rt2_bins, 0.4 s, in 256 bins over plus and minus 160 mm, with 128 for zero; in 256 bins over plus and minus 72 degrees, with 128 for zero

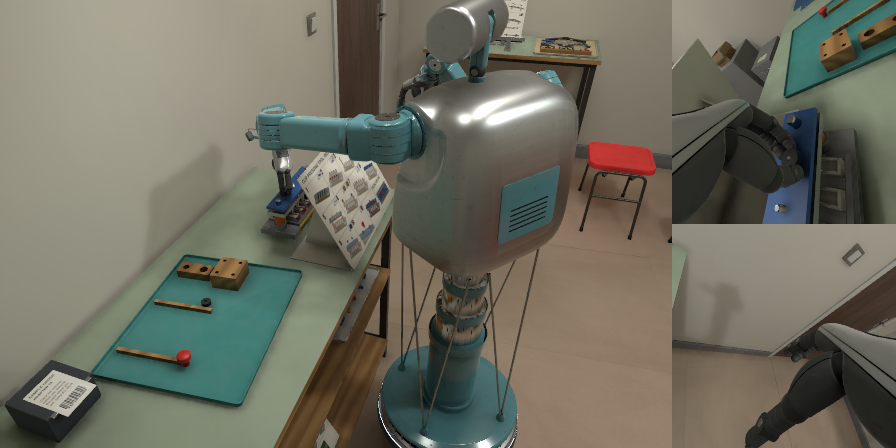R 515 -181 242, 0 0 -100, 100 0 0, 96, tips 15 -12 123, 21 106 124, 4 106 125. L 466 329 120, 0 -1 -100, 98 -22 0, 18, tips 16 -30 124, 24 -64 125, 6 -63 125. Base. Camera -771 836 898, 72 -40 -57, -50 -86 -3

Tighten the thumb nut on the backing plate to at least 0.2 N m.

0 128 128 128 128 128 128 0 128 128 128 128 128 128 128 128 128 128 129 128 128 127 159 198 128 140 131 129 122 130 128 122 130 128 128 128
